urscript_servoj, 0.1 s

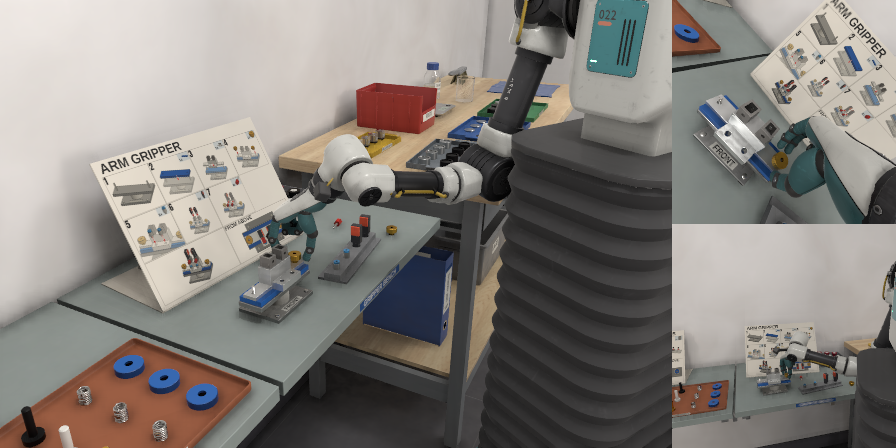R joints 7 7 95 -20 -77 47, 461 -348 74, 0 0 -100, 69 -72 0, 34, tips 15 22 124, 23 71 125, 6 71 125, -10 40 66, -21 39 60. Torso joints 457. Base. Camera 914 570 591, -47 -78 -41, -86 52 -1
servoj([0.1250, 0.1303, 1.6639, -0.3415, -1.3393, 0.8212])
rq_move(166)
set_thumb([0.015, 0.022, 0.124])
set_index([0.023, 0.071, 0.125])
set_middle([0.006, 0.071, 0.125])
set_ring([-0.010, 0.040, 0.066])
set_little([-0.021, 0.039, 0.060])
set_torso([0.457])
set_base([0.000, 0.000, 0.0000])

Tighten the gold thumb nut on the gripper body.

servoj([0.1268, 0.1284, 1.6630, -0.3431, -1.3405, 0.8219])
rq_move(203)
set_thumb([0.015, 0.031, 0.124])
set_index([0.023, 0.062, 0.125])
set_middle([0.006, 0.063, 0.125])
set_base([0.000, 0.000, -0.0001])
